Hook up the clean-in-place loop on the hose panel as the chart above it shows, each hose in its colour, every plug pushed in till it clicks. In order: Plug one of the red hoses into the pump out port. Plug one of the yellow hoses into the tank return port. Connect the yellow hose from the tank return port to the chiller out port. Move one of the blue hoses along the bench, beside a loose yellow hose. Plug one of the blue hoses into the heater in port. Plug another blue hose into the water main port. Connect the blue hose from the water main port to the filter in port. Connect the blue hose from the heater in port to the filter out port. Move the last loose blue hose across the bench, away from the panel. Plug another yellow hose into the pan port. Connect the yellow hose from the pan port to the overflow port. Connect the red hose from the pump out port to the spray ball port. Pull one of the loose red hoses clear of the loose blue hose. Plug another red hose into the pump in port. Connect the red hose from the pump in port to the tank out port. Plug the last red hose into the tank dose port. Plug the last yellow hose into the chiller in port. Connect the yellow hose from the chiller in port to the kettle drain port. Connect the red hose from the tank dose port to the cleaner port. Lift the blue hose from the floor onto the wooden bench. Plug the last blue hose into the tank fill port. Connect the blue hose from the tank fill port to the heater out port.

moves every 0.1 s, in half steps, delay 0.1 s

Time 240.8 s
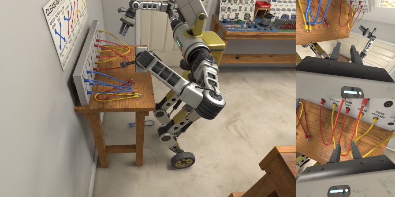C544 R459653577459585468438500578032e549615618 L490621458481540590491408539031e553612362

L455418568569476461500
L442430553566472454500e452508514
Re498506501 L431446539562468446500e450506518
L422470528557464437500e450512521
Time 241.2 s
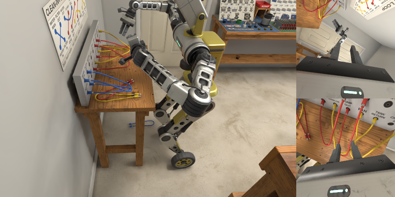C544 R459652577459585468438500579032e549615618 L480605471470502595459409488031e542613366

L413494517551462430500
L411516508547460422500
L415538500544460415500e452520527
L424560495542460409500e455526527
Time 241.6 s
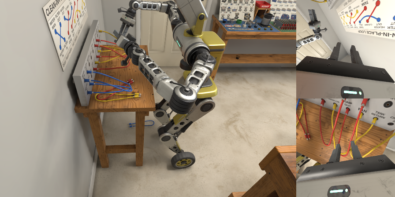C544 R459652577459585468438500579032e548616618 L462605475442493581430454446031e532616371

L434578492539460406500e455528527
L451590491539458403500e459524529
L470596491538458401500e461522532
L491596495537458400500e466526528
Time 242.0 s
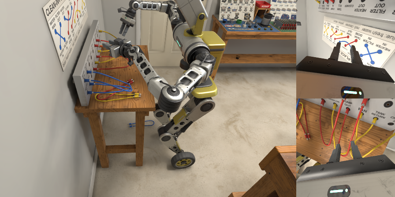C544 R459653577459585468438500578032e548616618 L449622474424521562442523422031e523622377

L510594497532460401500e465528534
L528590500529460403500e472530528
L545580504525462407500e473526530
L559568506519466412500e476524530
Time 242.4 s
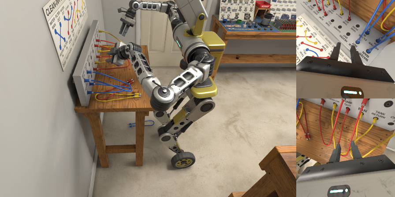C544 R458653577459585468438500578032e548616618 L452642473438560550501565424031e517628384

L570558507511470416500e479524528
L578544506508474421500e482522528
L579534505503478428500e485526525
L577522502498482434500e485522525
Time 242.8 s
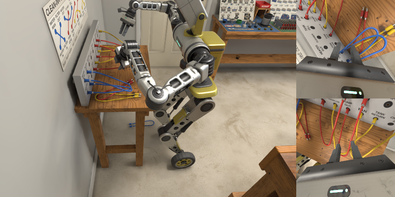C544 R459652577459585468438500578032e548616618 L468653475473584547555553435031e513633390

L572512500496488441500e486518524
L567504499494492448500e488516523
L559500496494494455500e491516520
L550496495494496464500e493512516
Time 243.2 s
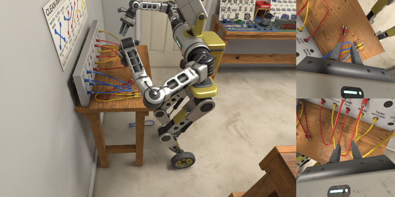C544 R459652577459585468438500578032e548616618 L483655475506590542577523440031e511637394

L542494494493498469500e493510516
L532496495494498477500e496510511
L522496495496500483500e498508507
L513496497498500488500e496504508
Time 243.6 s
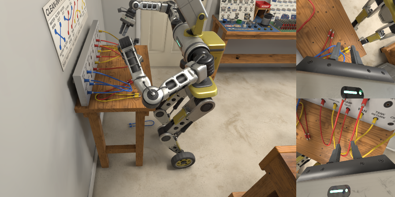C544 R459653577459585468438500578032e548616618 L491654473524589539581504441031e510639396

L507498499
L503500500499500498500
hold
hold
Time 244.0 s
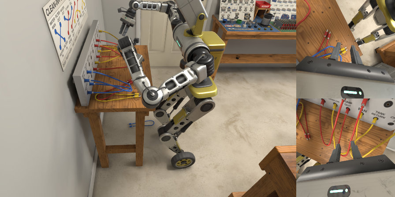C544 R459653577459585468438500578032e548616618 L493654473528588538581500441031e509639397

L487520516500504500500e494490505
L473542533500506500500e487492519
L457558548500510500500
L449568557501512502500
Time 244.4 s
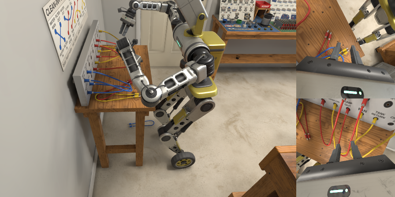C544 R459652577459585468438500578032e548616618 L489660478529588537579500438031e507639402

L447576562501512502500
L447576562500510503500
L450576559500510503500
L455576552501510502500
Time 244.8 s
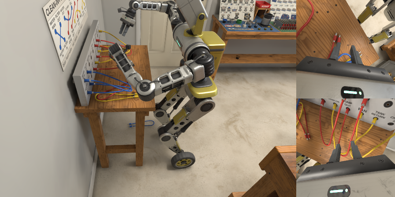C544 R459653577459585468438500579032e548616618 L478676491532588534573500432031e502643418

L468570534500506500500
L483560517
L494536508500500503500
L497512503
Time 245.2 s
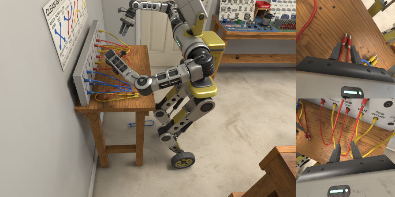C544 R459653577459585468438500578032e548616618 L472690497534588533570499429031e502647426

hold
hold
L499524493500504500503
L497546487500508500500
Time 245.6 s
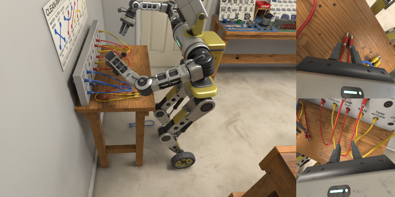C544 R459653577459585468438500578032e548616618 L472690497533589533570500428032e502648426

L497550490502506499496
L496540495500502500500
L499524498
L500512497500500500509
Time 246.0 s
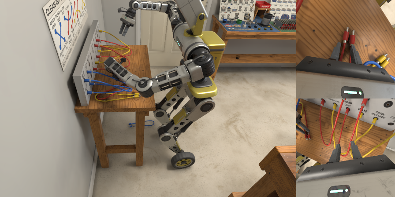C544 R459652577459585468438500578032e548616618 L471699495535588532567500426031e503650427

L502512496
L506512492498500501514
L511512488e502502483
L511512488
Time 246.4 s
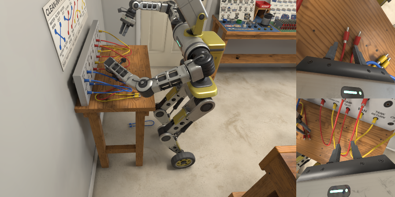C544 R459653577459585468438500578032e548616618 L472699495534588532567501426048e503650426

L508512491
L506508495
L506490495
L506472501500500500485
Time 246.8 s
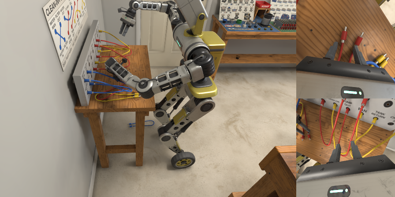C544 R459653577459585468438500578032e548616618 L473699494535588531567500426049e503650424

L505472519
L507486533
L504496527
hold
